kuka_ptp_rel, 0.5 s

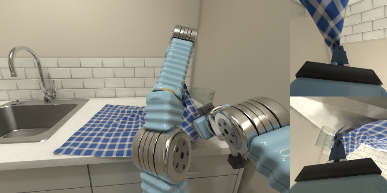R joints -62 48 44 54 -50 48 -8, 198 450 1006, 18 87 -45, -89 -5 -46, 2. L joints 36 -11 -6 43 -41 62 -5, 183 703 1192, 23 93 -30, -89 32 33, 2. Torso joints 254. Camera -20 96 1204, 9 95 -29, 100 -9 0

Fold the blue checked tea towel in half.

R: PTP_REL {A1 -0.53, A2 -0.16, A3 -0.82, A4 -1.52, A5 0.50, A6 -0.51, A7 4.21}
R: GRIP(0.0)
L: PTP_REL {A1 -0.84, A2 1.18, A3 -6.06, A4 1.83, A5 -1.36, A6 -16.35, A7 -12.59}
L: GRIP(0.0)
